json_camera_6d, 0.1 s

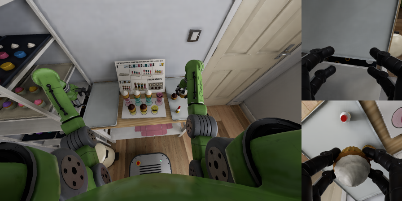R 241 -49 752, 4 50 87, -88 -39 26, 34, tips 19 -25 146, 18 25 147, -18 25 146, -18 -24 146. L -449 -5 662, -2 36 93, 9 93 -36, 57, tips 18 36 147, 18 -36 147, -18 -36 147, -18 36 147. Base. Camera 781, 0 -55 -84
{"right": {"position": [0.241, -0.049, 0.752], "rotation": [-0.472, 0.773, -0.423, -0.881, -0.394, 0.264], "gripper": 0.034, "thumb": [0.019, -0.025, 0.146], "index": [0.018, 0.025, 0.147], "middle": [-0.018, 0.025, 0.146], "ring": [-0.018, -0.024, 0.146]}, "left": {"position": [-0.449, -0.005, 0.662], "rotation": [0.996, -0.075, 0.048, 0.088, 0.929, -0.359], "gripper": 0.057, "thumb": [0.018, 0.036, 0.147], "index": [0.018, -0.036, 0.147], "middle": [-0.018, -0.036, 0.147], "ring": [-0.018, 0.036, 0.147]}, "base": [0.000, 0.000, 0.000]}

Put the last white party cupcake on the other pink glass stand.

{"right": {"position": [0.209, -0.065, 0.745], "rotation": [-0.324, 0.827, -0.459, -0.946, -0.269, 0.183], "gripper": 0.019, "thumb": [0.019, -0.020, 0.145], "index": [0.018, 0.016, 0.144], "middle": [-0.018, 0.018, 0.144], "ring": [-0.018, -0.015, 0.144]}, "left": {"position": [-0.449, -0.005, 0.662], "rotation": [0.996, -0.075, 0.048, 0.087, 0.929, -0.360], "gripper": 0.057, "thumb": [0.018, 0.036, 0.147], "index": [0.018, -0.037, 0.146], "middle": [-0.018, -0.036, 0.147], "ring": [-0.018, 0.037, 0.147]}, "base": [0.000, 0.000, 0.000]}
